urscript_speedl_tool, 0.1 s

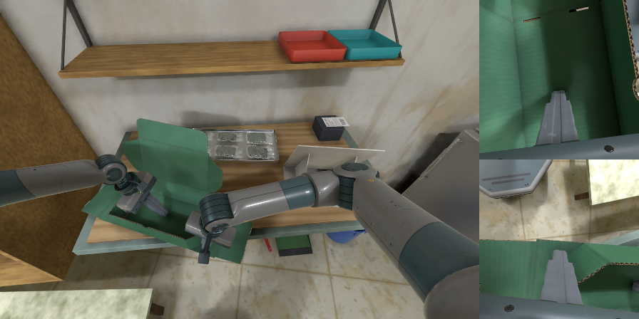R -106 676 275, -21 97 11, -93 -24 29, 0. L -277 690 399, 33 94 3, -28 12 -95, 0. Base. Head 0 46. Camera 1540, 0 72 69, 100 0 0

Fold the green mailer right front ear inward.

speedl(in_tool([-0.046, 0.051, 0.016, -0.07, 0.03, 0.00]), a=5) # right
rq_move(254) # right
speedl(in_tool([0.000, 0.000, 0.000, 0.00, 0.00, 0.00]), a=5) # left
rq_move(255) # left
set_base([0.000, 0.000, 0.00])
set_head([0.00, 0.00])
